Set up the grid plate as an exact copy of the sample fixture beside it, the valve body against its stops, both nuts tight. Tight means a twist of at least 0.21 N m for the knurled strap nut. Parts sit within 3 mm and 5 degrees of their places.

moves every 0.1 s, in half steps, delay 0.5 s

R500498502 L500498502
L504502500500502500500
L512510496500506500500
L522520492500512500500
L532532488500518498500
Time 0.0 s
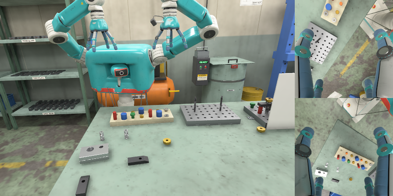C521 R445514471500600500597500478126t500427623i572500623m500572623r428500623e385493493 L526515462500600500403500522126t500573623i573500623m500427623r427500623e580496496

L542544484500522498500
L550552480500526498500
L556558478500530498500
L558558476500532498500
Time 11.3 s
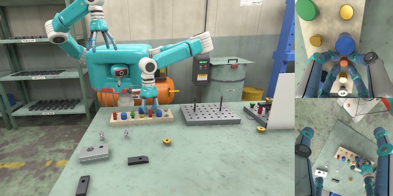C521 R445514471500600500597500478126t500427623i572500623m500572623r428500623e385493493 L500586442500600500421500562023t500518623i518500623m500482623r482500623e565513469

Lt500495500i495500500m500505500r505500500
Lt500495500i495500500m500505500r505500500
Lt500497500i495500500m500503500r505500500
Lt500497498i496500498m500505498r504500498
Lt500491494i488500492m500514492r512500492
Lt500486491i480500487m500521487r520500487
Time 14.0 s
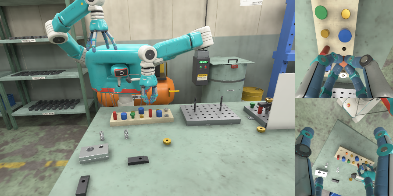C521 R445514471500600500597500478126t500427623i572500623m500572623r428500623e385493493 L500572442500600500422501562009t500510622i511500622m500488623r489500622e565508472

L510494502500504500500
L522490502500508500500
L536482504500514500500
L548476504500520500500
L564470504500526500500
L574468506500530500500
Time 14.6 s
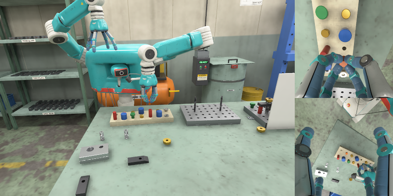C521 R445514471500600500597500478126t500427623i572500623m500572623r428500623e385493493 L500572442500600500422501562009t500510622i511500622m500488623r489500622e566508472

L578470506500534500500
L580476506500534500500
L578484506500534500500
L578490506500534500500
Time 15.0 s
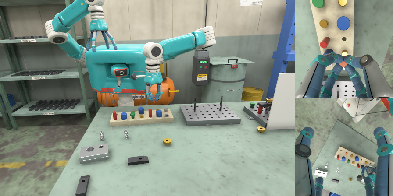C521 R445514471500600500597500478126t500427623i572500623m500572623r428500623e385493493 L509569442500600500430500571009t500510622i511500622m500488623r489500622e573508479

L578494508500534498500
L578498510500534498500
L578498508500534500500i480499487m500523485r520499488
L578500506500532500500
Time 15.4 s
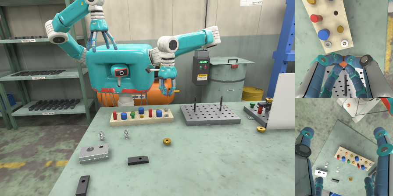C521 R445514471500600500597500478126t500427623i572500623m500572623r428500623e385493493 L526564443500600500450500586009t500510622i511500622m500488623r489500622e583508491

L572500506500530498500
L564502506500528498500
L548508504500522500500
L528520502500514500500
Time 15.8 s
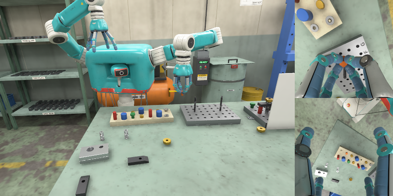C521 R445514471500600500597500478126t500427623i572500623m500572623r428500623e385493493 L545564445500600500476500597009t500510622i511500622m500488623r489500622e589510503

L512532500
L502540500
L498542502
L498542502
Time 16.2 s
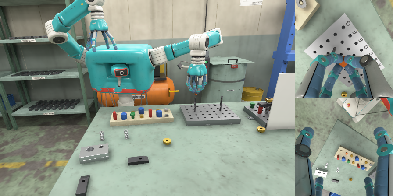C521 R445514471500600500597500478126t500427623i572500623m500572623r428500623e385493493 L559565446500600500496500600009t500510622i511500622m500488623r489500622e592510510

L500534502
L500524500
L500512500
hold
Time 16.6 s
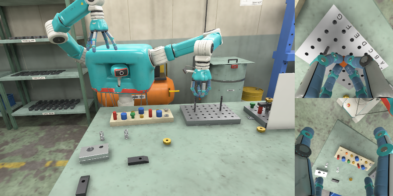C521 R445514471500600500597500478126t500427623i572500623m500572623r428500623e385493493 L560572446500600500499500600009t500510622i511500622m500488623r489500622e592511510

hold
hold
L500502502
L500508504
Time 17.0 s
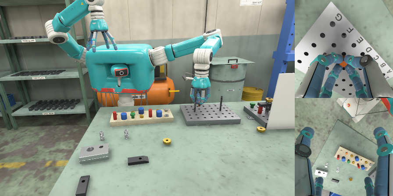C521 R445514471500600500597500478126t500427623i572500623m500572623r428500623e385493493 L560580446500600500499500600009t500510622i511500622m500488623r489500622e592512509

L500508504
L500506502t500487492i480499487r520499488
L502506500i480499487m500523484r520499488
L502504500500502500500i480499487r520499488
Li480499488r520499488
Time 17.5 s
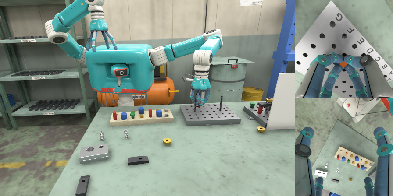C521 R445514471500600500597500478126t500427623i572500623m500572623r428500623e385493493 L560581446500600500499500600009t500510622i511500622m500488623r489500622e592512509

Li480499487m500523485r520499488
L500498502i480499487r520499488
Li480499487r520499488
Li480499487r520499488
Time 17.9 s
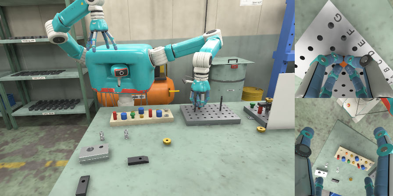C521 R445514471500600500597500478126t500427623i572500623m500572623r428500623e385493493 L560583446500600500499500600009t500510622i511500622m500488622r489500622e592512509

L500500500i480499487r520499488
L500502500i480499487r520499488
L500504502i480499487r520499488
L500504502i480499487r520499488
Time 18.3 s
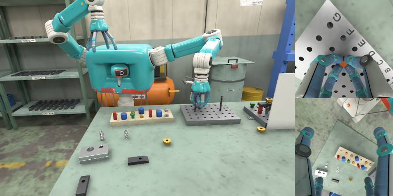C521 R445514471500600500597500478126t500427623i572500623m500572623r428500623e385493493 L560584446500600500500500600009t500510622i511500622m500488622r489500622e592512509

L500504502i480499487r520499488
L500502500i480499488r520499488
Li480499488r520499488
Li480499487r520499488
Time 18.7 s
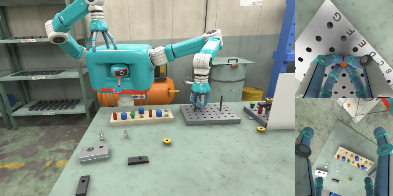C521 R445514471500600500597500478126t500427623i572500623m500572623r428500623e385493493 L560585446500600500500500600009t500510622i511500622m500488622r489500622e592512509

L500500502i480499487r520499488
Li480499487r520499488
Lt500490494i484499491m500518489r515499491
Lt500497498i494500497m500506497r505500497
Lt500501500i501500500m500499500r499500500
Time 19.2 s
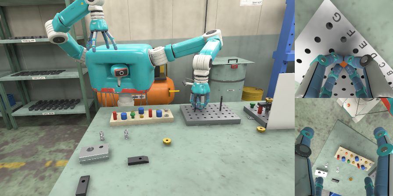C521 R445514471500600500597500478126t500427623i572500623m500572623r428500623e385493493 L560585446500600500500500600009t500511622i511500622m500488622r488500622e592512508

Lt500502500i502500500m500498500r498500500
Lt500503500i503500500m500497500r497500500
Lt500504500i504500500m500497500r497500500
Lm500497500r497500500
Lt500503500m500497500r497500500
Lt500503501i503500501m500497501
Lm500497501r497500501
Li503500501m500497501r498500501
Lr499500501
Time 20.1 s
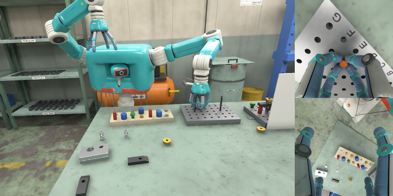C521 R445514471500600500597500478126t500427623i572500623m500572623r428500623e385493493 L560586446500600500500500600015t500514622i515500622m500485622r485500622e592512508

Lt500502501
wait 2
L500488500
L500472500
L502450500i500500501m500501500
L500434502
L498422502m500501500
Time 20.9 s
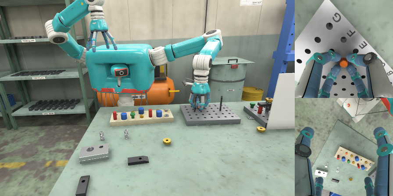C521 R445514471500600500597500478126t500427623i572500623m500572623r428500623e385493493 L560585446500600500500500600020t500516622i517500622m500482622r483500622e592512508

L490416502500498500500
L464440500500490500500r499500500
L434468496500480500500
L412488494500476500500
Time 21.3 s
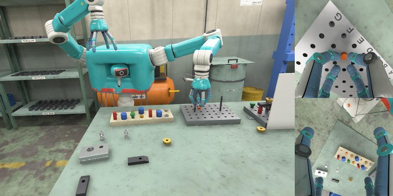C521 R445514471500600500597500478126t500427623i572500623m500572623r428500623e385493493 L560574446500600500500500600021t500517623i518500623m500482623r483500623e592511510

L402498494500474500500t500501500e474490442
L402502496500472500500
L404502496500472500500
L404506496500472502500
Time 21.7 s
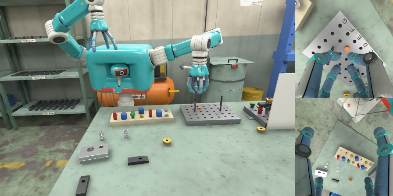C521 R445514471500600500597500478126t500427623i572500623m500572623r428500623e385493493 L550564445500600499490501599021t500517623i518500624m500482623r482500623e591510507

L402504494500472502500
L402504494500472502500
R500496502 L402504494500472500500e440490436
L404502496500474500500e434488440
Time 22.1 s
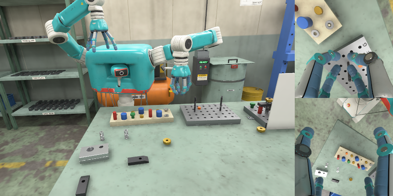C521 R445514471500600500597500478126t500427623i572500623m500572623r428500623e385494493 L529565444501600500470501595022t500518623i518500624m500482623r482500623e584509494

L402502496498474502500e430492442
L400504496498472502500e424494444
L402504496500472500500e418496448
L398504496500472500500e412498454
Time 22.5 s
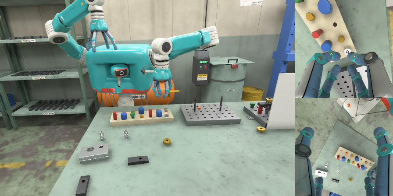C521 R445514471500600500597500478126t500427623i572500623m500572623r428500623e385494493 L510567442501600500453500588022t500518623i518500624m500482623r482500623e572507479

L402506496500474502500e414500462
L424514498498478502500
L448524498498484500500
L474540498
